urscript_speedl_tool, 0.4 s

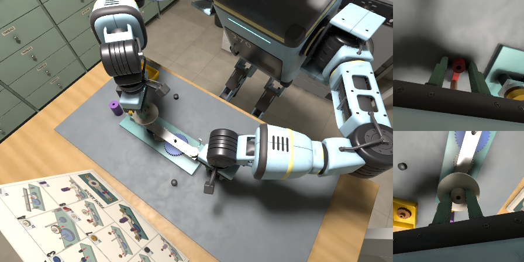R -163 529 337, 0 100 0, -8 0 -100, 27. L 59 653 180, 0 100 0, -83 0 56, 40. Base. Camera 676, 0 89 45, 100 0 0

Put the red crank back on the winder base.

speedl(in_tool([0.000, -0.003, 0.120, 0.00, 0.00, 0.00]), a=5) # right
rq_move(216) # right
speedl(in_tool([0.000, 0.000, 0.000, 0.00, 0.00, 0.00]), a=5) # left
rq_move(163) # left
set_base([0.000, 0.000, 0.000])
